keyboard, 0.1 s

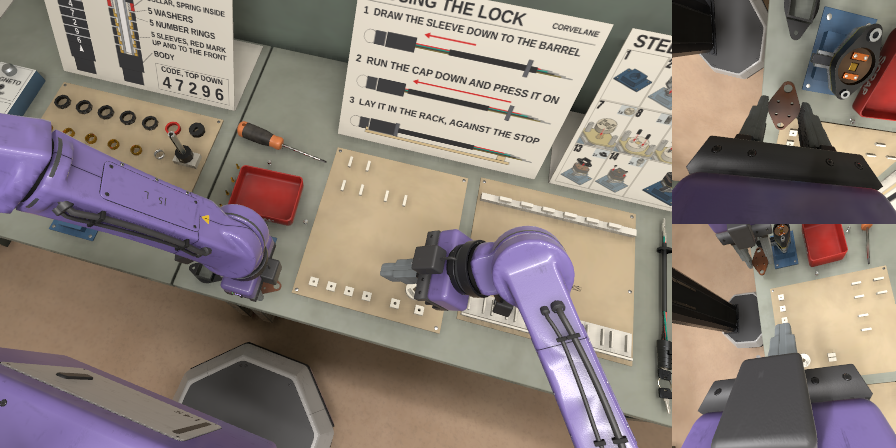R 81 611 161, -62 77 17, 27 0 96, 0. L -135 718 176, -1 100 0, 27 0 96, 43. Base. Camera 787, 0 93 36, 100 0 0

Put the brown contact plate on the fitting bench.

L> f13 x10
